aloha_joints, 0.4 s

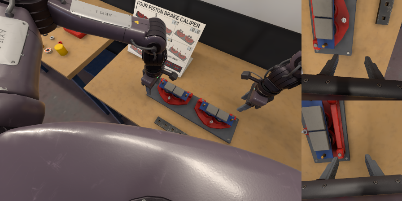R joints 92 72 -104 105 -78 -2 55, 430 -367 123, 0 0 -100, 92 -38 0, 62. L joints 100 22 -112 103 -70 4 58, 435 60 129, 0 0 -100, -92 39 0, 62. Torso joints 830. Base. Camera 116 9 659, 42 8 -90, 19 -98 0
[1.738, 0.386, -1.958, 1.803, -1.216, 0.073, 1.005, 0.56, 1.601, 1.253, -1.814, 1.825, -1.357, -0.043, 0.960, 0.56, 0.830, 0.000, 0.000, 0.000]

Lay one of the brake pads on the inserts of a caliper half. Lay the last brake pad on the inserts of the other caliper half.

[1.779, 0.586, -2.019, 1.968, -1.199, 0.034, 0.953, 0.56, 1.630, 1.223, -1.847, 1.509, -1.348, 0.033, 0.681, 0.56, 0.830, 0.000, 0.000, 0.000]
